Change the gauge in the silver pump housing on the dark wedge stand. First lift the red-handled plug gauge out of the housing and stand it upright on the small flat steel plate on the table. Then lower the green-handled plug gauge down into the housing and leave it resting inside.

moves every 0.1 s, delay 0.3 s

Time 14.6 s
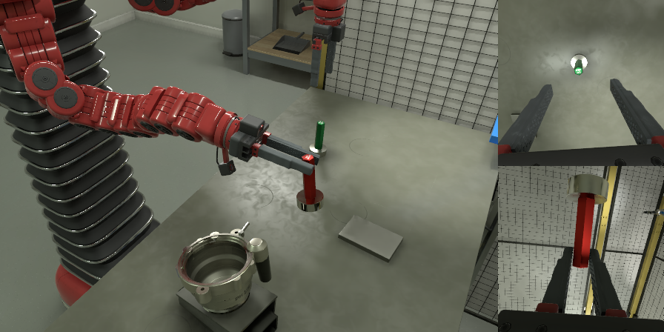C538 R535614397589514456544503590022e443625460 L548623500500600500553500585080e509560531

R552541528504496505500
R549545526504496505500
R545547523504497505500
R535548517503498504500
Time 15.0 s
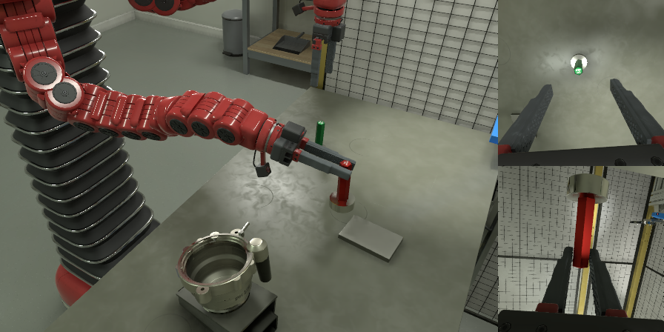C538 R553626406589521460540502592022e450625456 L548623500500600500553500585080e509560531

R523548512503499503500
R511540506
R503528502502500501500
R499517501
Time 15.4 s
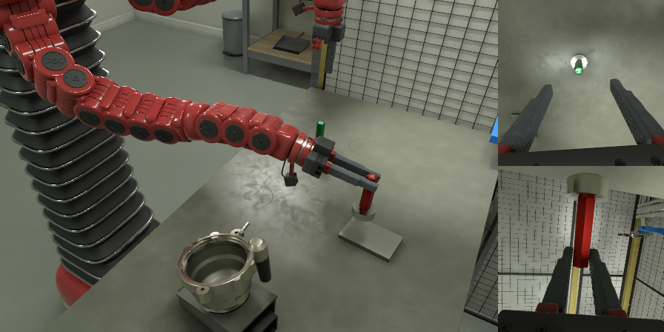C538 R568641413590525464537501593022e459624453 L548623500500600500553500585080e509561531

hold
R497503500
L498499500
hold
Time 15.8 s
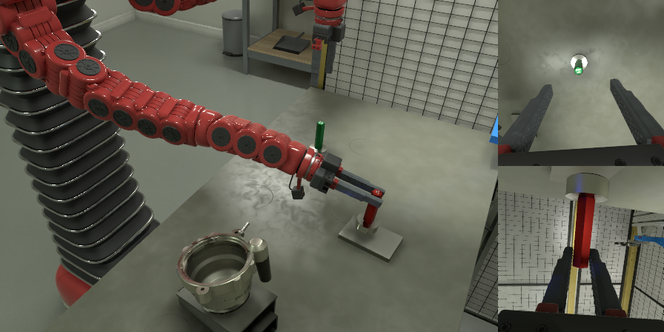C538 R570650414589527465537500593022e461625454 L548623500500600500553500585080e509560531

hold
R498498500
hold
R497498500499500499500
